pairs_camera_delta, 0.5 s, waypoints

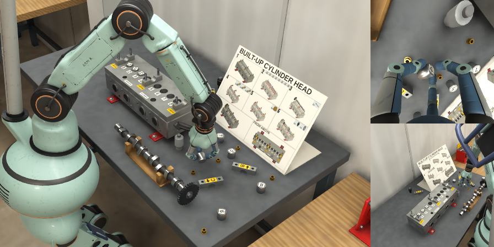R 52 103 1665, -6 60 80, 76 -49 43, 25, tips 0 -23 146, 13 7 143, -20 13 146. Base. Camera 1988, 1 -78 -62

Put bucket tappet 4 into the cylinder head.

position x=-9 y=-8 z=+5 rotation rx=+27.0 ry=-2.8 rz=+3.9 grip=-15 thumb thumb_x=+0 thumb_y=+5 thumb_z=-2 index index_x=+0 index_y=+0 index_z=+0 middle middle_x=+5 middle_y=-7 middle_z=-3
